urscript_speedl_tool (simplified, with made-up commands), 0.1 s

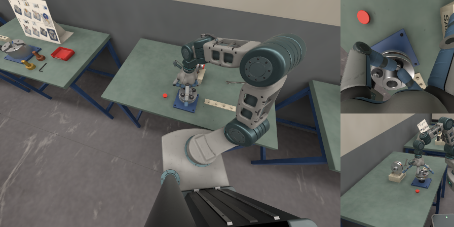R 94 587 443, 0 100 0, 100 0 -2, 8, tips 0 -14 128, 124 0 138, 0 13 127, -124 0 138. Base. Camera 684, 0 91 42, 100 0 0

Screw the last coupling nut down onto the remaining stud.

speedl(in_tool([0.000, 0.000, -0.006, 0.00, 0.00, -2.20]), a=5)
rq_move(246)
set_thumb([0.000, 0.000, 0.000])
set_index([0.000, 0.000, 0.000])
set_middle([0.000, 0.000, 0.000])
set_ring([0.000, 0.000, 0.000])
set_base([0.000, 0.000, 0.00])
